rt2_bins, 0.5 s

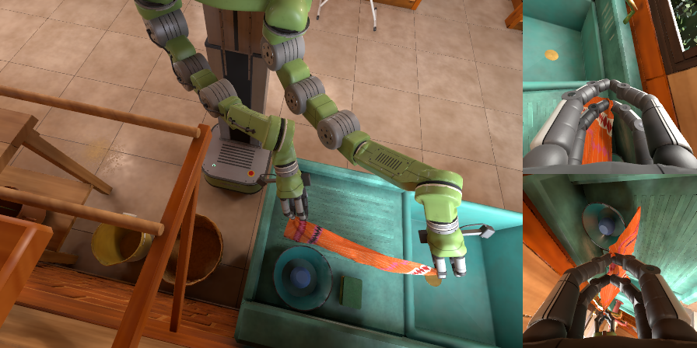R 588 354 260, 48 42 -77, -87 11 -48, 0, tips 18 -2 146, 18 9 148, -18 5 147, -18 -5 147. L 655 742 298, 51 54 -67, 85 -16 51, 0, tips 18 5 147, 18 -6 148, -18 -7 149, -18 6 148. Camera 790 251 938, -40 -4 -91, -21 98 6

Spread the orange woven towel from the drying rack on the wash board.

0 75 135 104 125 148 131 255 128 128 128 128 128 128 128 128 128 128 128 128 77 136 96 114 149 131 255 128 128 128 128 128 128 128 128 128 128 128 128
